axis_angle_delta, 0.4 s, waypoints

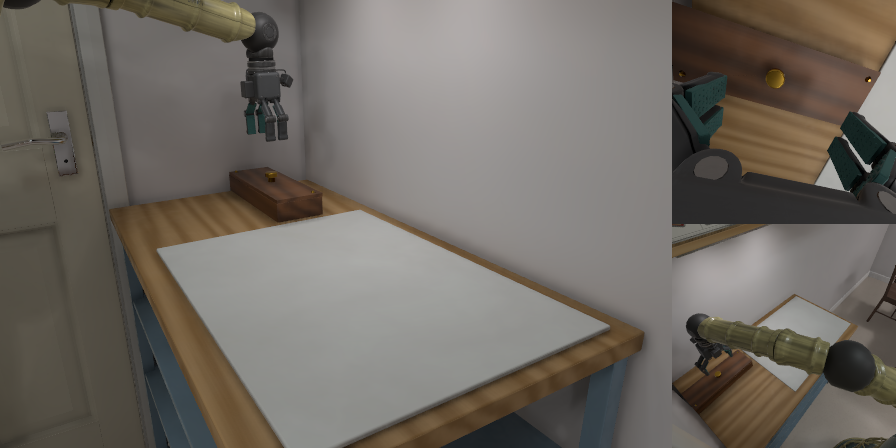R 923 -263 168, 1 0 -100, -51 -86 0, 112. Base. Camera -42 -1012 358, 82 48 -32, 50 -87 -2

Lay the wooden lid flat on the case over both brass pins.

position: -4.1 -2.0 5.4; rotation: -0.27 0.93 0.26 0.2
base: 0.0 0.0 0.0
